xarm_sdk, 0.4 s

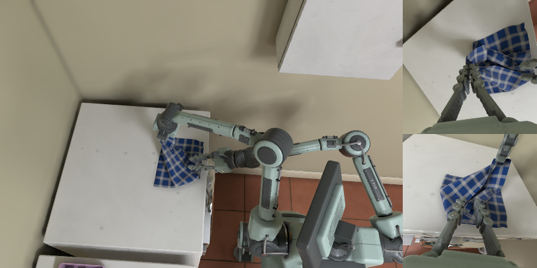R 363 451 903, 9 82 -56, 99 -10 0, 22. L 435 579 965, 17 20 -97, -22 -95 -23, 2. Camera -124 434 2070, 47 0 -88, 6 -100 3
right.set_servo_cartesian([363.1, 451.2, 903.0, 179.7, -55.8, 84.3])
right.set_gripper_position(158)
left.set_servo_cartesian([435.3, 579.3, 965.4, -166.6, -6.6, -14.4])
left.set_gripper_position(13)

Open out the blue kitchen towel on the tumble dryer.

right.set_servo_cartesian([420.8, 434.5, 920.7, 179.3, -52.4, 97.1])
right.set_gripper_position(144)
left.set_servo_cartesian([435.2, 579.2, 965.5, -166.6, -6.6, -14.5])
left.set_gripper_position(0)
